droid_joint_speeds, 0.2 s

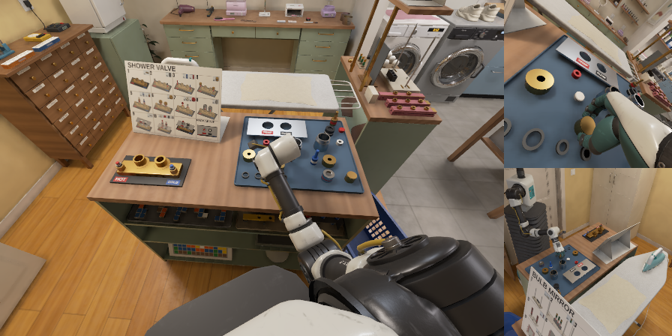R joints 12 10 99 -13 -82 39, 486 -353 32, 0 0 -100, 77 -64 0, 28, tips 15 25 124, 23 68 125, 6 69 125, -10 40 62, -21 40 56. Torso joints 405. Base. Head -25 50. Camera 65 -36 643, 57 -27 -77, -42 -91 0

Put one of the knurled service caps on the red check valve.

[0.00, 0.00, 0.00, 0.00, 0.00, 0.00, 0.86, 0.000, 0.000, 0.000, 0.001, -0.005, -0.004, 0.000, 0.000, 0.000, 0.000, 0.000, -0.011, -0.002, 0.001, -0.012, 0.000, 0.000, 0.000, 0.00, 0.00, 0.00]
